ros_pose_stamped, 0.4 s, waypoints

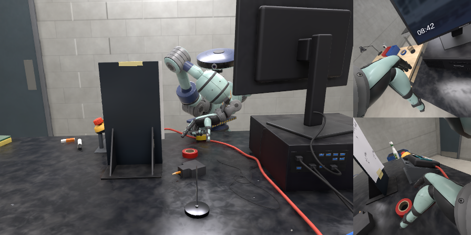R 294 -503 63, 16 -75 -64, -98 -21 0, 72, tips 15 -12 123, 15 106 124, 6 44 74, -10 40 66. L 453 -13 344, 0 0 -100, -100 0 0, 96, tips 15 12 123, 21 -106 124, 4 -106 125, -13 -107 122. Camera 949 -1282 400, -68 70 -24, 72 69 -2
right_pose: {position: {x: 0.2944, y: -0.5028, z: 0.0631}, orientation: {x: 0.704, y: -0.571, z: 0.328, w: 0.267}}
right_gripper: {position: 0.0719}
right_thumb: {thumb_x: 0.0151, thumb_y: -0.0123, thumb_z: 0.1230}
right_index: {index_x: 0.0153, index_y: 0.1056, index_z: 0.1237}
right_middle: {middle_x: 0.0060, middle_y: 0.0437, middle_z: 0.0745}
right_ring: {ring_x: -0.0101, ring_y: 0.0400, ring_z: 0.0662}
left_pose: {position: {x: 0.4533, y: -0.0131, z: 0.3439}, orientation: {x: -0.707, y: 0.707, z: 0.001, w: 0.000}}
left_gripper: {position: 0.0960}
left_thumb: {thumb_x: 0.0150, thumb_y: 0.0120, thumb_z: 0.1231}
left_index: {index_x: 0.0211, index_y: -0.1056, index_z: 0.1242}
left_middle: {middle_x: 0.0040, middle_y: -0.1062, middle_z: 0.1253}
left_ring: {ring_x: -0.0126, ring_y: -0.1069, ring_z: 0.1215}

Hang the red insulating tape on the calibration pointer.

right_pose: {position: {x: 0.2954, y: -0.5145, z: 0.0527}, orientation: {x: 0.704, y: -0.571, z: 0.328, w: 0.267}}
right_gripper: {position: 0.0693}
right_thumb: {thumb_x: 0.0151, thumb_y: -0.0098, thumb_z: 0.1235}
right_index: {index_x: 0.0153, index_y: 0.1031, index_z: 0.1242}
right_middle: {middle_x: 0.0060, middle_y: 0.0439, middle_z: 0.0747}
right_ring: {ring_x: -0.0101, ring_y: 0.0400, ring_z: 0.0661}
left_pose: {position: {x: 0.4532, y: -0.0132, z: 0.3440}, orientation: {x: -0.708, y: 0.707, z: 0.000, w: 0.001}}
